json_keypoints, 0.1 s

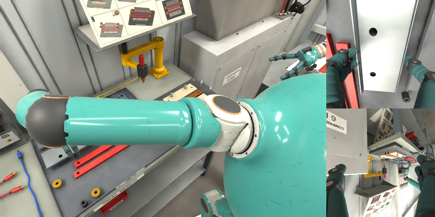R 398 -284 152, 26 79 -56, -95 31 0, 126, tips 0 -75 146, 12 74 147, -12 74 147. L 335 658 34, -6 -3 -100, 93 37 -7, 81, tips 0 51 146, 12 -47 147, -12 -47 147. Base. Camera -146 431 683, 64 -20 -74, -29 -96 0
{"right": {"points": [366.6, -378.3, 218.3, 467.1, -306.3, 151.5, 328.3, -260.7, 151.5], "thumb": [0.0, -74.9, 145.6], "index": [11.5, 73.7, 146.7], "middle": [-11.5, 73.7, 146.7]}, "left": {"points": [343.0, 661.2, 153.7, 382.2, 676.2, 30.4, 288.8, 639.0, 37.5], "thumb": [0.0, 50.9, 145.7], "index": [11.5, -46.9, 146.7], "middle": [-11.5, -47.0, 146.6]}, "base": [0.0, 0.0, 0.000]}

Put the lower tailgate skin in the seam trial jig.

{"right": {"points": [366.9, -378.5, 218.1, 467.2, -306.5, 151.2, 328.3, -261.0, 151.5], "index": [11.5, 73.6, 146.8], "middle": [-11.5, 73.6, 146.8]}, "left": {"points": [342.9, 660.2, 156.2, 375.3, 672.6, 33.5, 295.4, 640.7, 39.4], "thumb": [0.0, 32.3, 144.6], "index": [11.5, -33.3, 145.9], "middle": [-11.5, -33.4, 145.8]}}
